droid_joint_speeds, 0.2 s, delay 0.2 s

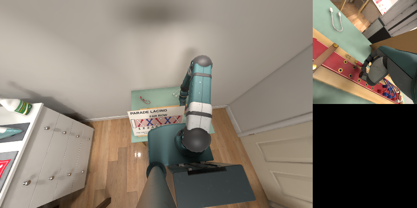R joints 16 71 96 51 170, 384 -101 48, 2 10 -99, -99 14 0, 0, tips 18 37 107, 20 51 108, 6 44 64. Torso joints 833. Base. Head -6 63. Camera 3 167 965, 45 -4 -89, -10 -100 0

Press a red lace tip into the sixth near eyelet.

[0.00, 0.00, 0.00, 0.00, 0.00, 1.00, 0.000, 0.000, 0.000, 0.000, 0.000, 0.000, 0.000, 0.000, 0.000, 0.000, 0.000, 0.000, 0.00, 0.00, 0.00]
